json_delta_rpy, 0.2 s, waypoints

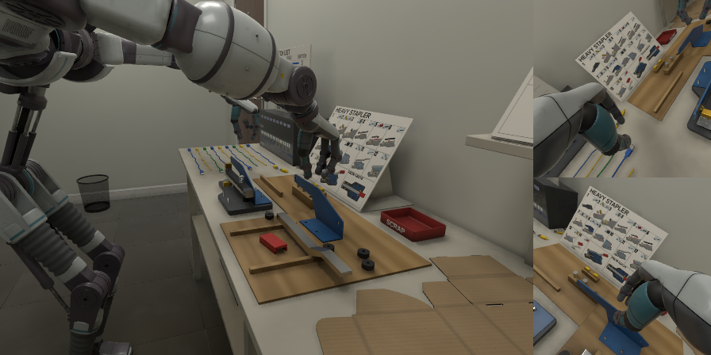R 777 -334 144, -4 11 -99, 91 41 1, 22, tips 21 37 153, 30 79 155, 6 79 155. L 640 149 156, 0 0 -100, -97 26 0, 13, tips 22 -35 153, 23 -82 155, 8 -54 93. Camera 534 -1143 385, 14 95 -30, 99 -14 0

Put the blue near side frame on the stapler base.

{"right": {"position": {"x": 8.1, "y": -7.2, "z": -10.9}, "rotation": {"roll": 2.1, "pitch": 1.4, "yaw": -8.5}, "thumb": {"thumb_x": 0.1, "thumb_y": 0.1, "thumb_z": 0.0}}, "left": {"position": {"x": 0.4, "y": 0.6, "z": 0.7}, "thumb": {"thumb_x": 0.1, "thumb_y": 0.0, "thumb_z": 0.0}, "index": {"index_x": -0.2, "index_y": -0.2, "index_z": 0.0}, "middle": {"middle_x": 0.0, "middle_y": -0.1, "middle_z": 0.2}}}
